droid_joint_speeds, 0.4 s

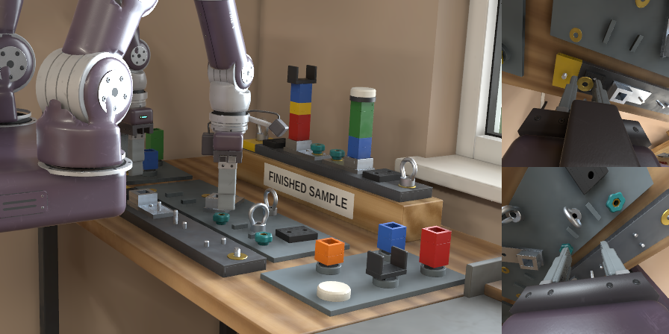R joints -22 25 19 112 -1 25 57, 379 -65 70, -1 -1 -100, -56 -83 2, 56. L joints 4 6 37 120 2 17 1, 324 207 74, 1 -1 -100, 12 -99 1, 31. Torso joints 650. Base. Camera -397 -1258 448, 56 80 -22, 83 -56 4

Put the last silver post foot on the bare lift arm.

[-0.36, 0.48, -0.22, -0.70, 0.01, 0.44, 0.91, 0.41, 0.40, 0.05, 0.10, 0.01, 0.06, -0.16, -0.37, 0.77, 0.000, 0.000, 0.000, 0.000]
